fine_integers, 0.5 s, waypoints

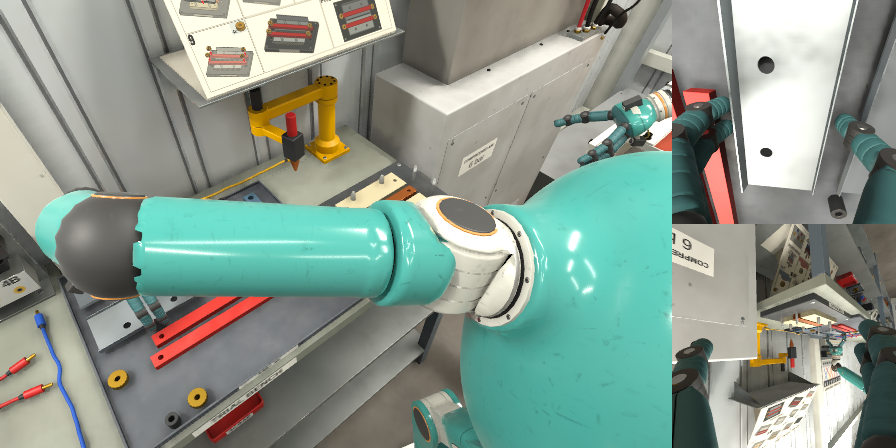R 398 -284 152, 26 79 -56, -95 31 0, 126, tips 0 -75 146, 12 74 147, -12 74 147. L 337 657 25, -6 -3 -100, 93 37 -7, 93, tips 0 56 145, 12 -54 147, -12 -54 147. Base. Camera -146 431 683, 64 -20 -74, -29 -96 0
39760,-28370,15151,-13200,18227,7056,12610,0,-7492,14557,1151,7367,14673,-1152,7367,14673,33694,65711,2524,-17421,-25702,924,9272,0,5565,14541,1151,-5411,14699,-1152,-5422,14691,0,0,0

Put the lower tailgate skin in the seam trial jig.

39773,-28372,15135,-13203,18243,7080,12610,0,-7487,14560,1152,7360,14675,-1152,7360,14675,33605,65730,2464,-17425,-25700,929,8160,0,5240,14539,1152,-4734,14695,-1152,-4742,14686,4,2,0
